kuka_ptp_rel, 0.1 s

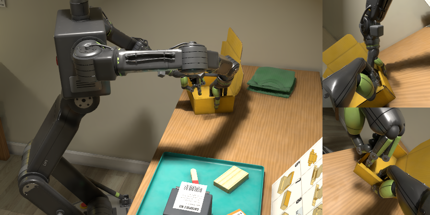R joints 94 13 -122 68 -48 45 124, 526 -16 878, 1 -16 -99, -1 99 -16, 6, tips 16 46 122, 21 67 125, 4 67 125, -12 65 121, -27 65 109. L joints 46 27 -73 125 -5 -83 73, 457 5 939, 40 -15 -90, -90 14 -42, 0, tips 21 -44 81, 17 -48 125, 6 -43 74, -10 -40 67, -22 -38 60. Torso joints 445. Base. Camera 66 -1422 1732, 14 85 -50, 98 -17 -2

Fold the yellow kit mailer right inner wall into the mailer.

R: GRIP(0.0)
R: SET_index({index_x 0.0, index_y 1.0, index_z 0.0})
L: PTP_REL {A1 -0.35, A2 0.06, A3 -0.15, A4 -0.45, A5 -0.44, A6 0.58, A7 0.16}
